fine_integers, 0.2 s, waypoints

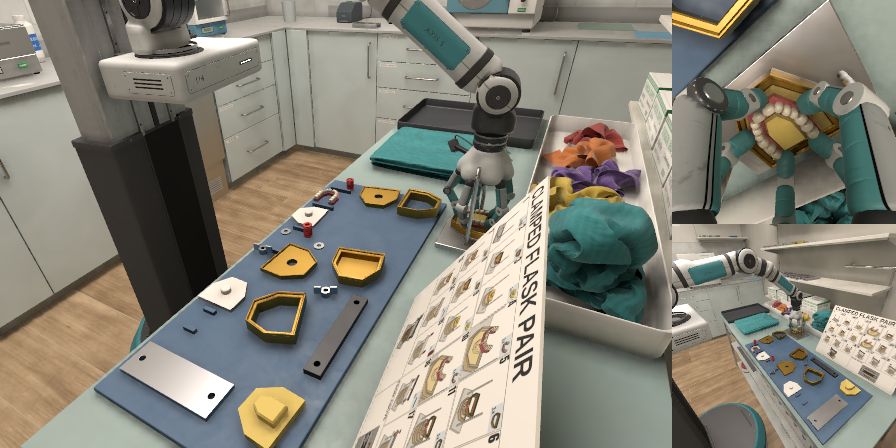R 753 6 49, 0 0 -100, 98 -17 0, 52, tips 0 -37 146, 31 -11 146, 18 27 146, -18 28 146, -33 -12 146. Base. Camera 739 -759 496, -31 78 -54, 94 35 -4
75264,597,4851,-24039,-20193,-61,5213,0,-3650,14647,3066,-1076,14588,1783,2666,14576,-1841,2815,14555,-3328,-1218,14617,0,0,0

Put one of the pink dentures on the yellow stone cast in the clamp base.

75292,641,4758,-24029,-20165,-74,5271,0,-3748,14649,3164,-1077,14587,1885,2667,14575,-1947,2815,14552,-3416,-1215,14606,0,-3,-2
